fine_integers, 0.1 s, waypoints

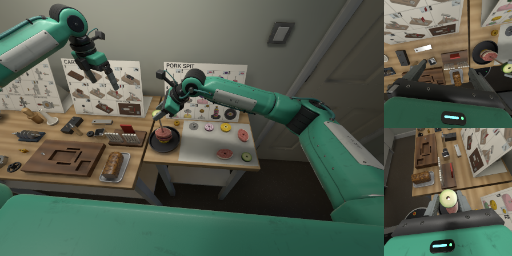R 523 179 207, -1 70 -71, 100 1 0, 45. L 600 403 282, 0 0 -100, -33 -94 0, 110. Base. Head 5 52. Camera 131 8 623, 62 5 -79, 8 -100 0
52337,17908,20722,-17541,-17693,-7225,4487,60014,40347,28240,30952,-5279,-65,11000,0,0,0,789,9013

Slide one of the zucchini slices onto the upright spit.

52302,17914,20220,-17558,-17573,-7271,3942,60007,40347,28237,30982,-5192,-60,11000,4,-13,3,785,9009
